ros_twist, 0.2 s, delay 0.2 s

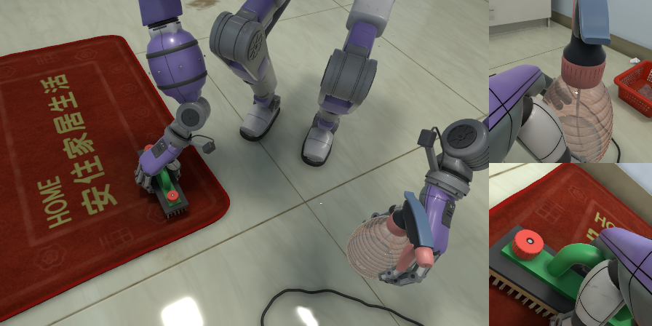R 361 -224 29, -1 0 -100, 82 -57 -1, 46, tips 15 11 124, 21 71 125, 4 71 124, -13 72 121. L 415 269 243, 29 -53 -80, -87 -49 1, 81, tips 15 -1 124, 21 -96 125, 4 -97 125, -12 -91 122. Base. Camera 761 122 775, -59 -20 -78, -42 90 9

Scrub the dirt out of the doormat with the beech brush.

right_twist: {linear: {x: 0.196, y: -0.136, z: -0.001}, angular: {x: 0.00, y: 0.00, z: 0.00}}
right_gripper: {position: 0.031}
right_thumb: {thumb_x: 0.000, thumb_y: 0.000, thumb_z: 0.000}
right_index: {index_x: 0.000, index_y: 0.000, index_z: 0.000}
right_middle: {middle_x: 0.000, middle_y: 0.000, middle_z: 0.000}
right_ring: {ring_x: 0.000, ring_y: 0.000, ring_z: 0.000}
left_twist: {linear: {x: 0.000, y: 0.000, z: 0.000}, angular: {x: 0.00, y: 0.00, z: 0.00}}
left_gripper: {position: 0.066}
left_thumb: {thumb_x: 0.000, thumb_y: 0.000, thumb_z: 0.000}
left_index: {index_x: 0.004, index_y: 0.010, index_z: 0.000}
left_middle: {middle_x: -0.005, middle_y: 0.000, middle_z: -0.001}
left_ring: {ring_x: 0.000, ring_y: 0.000, ring_z: 0.000}
cmd_vel: {linear: {x: 0.000, y: 0.000}, angular: {z: 0.00}}
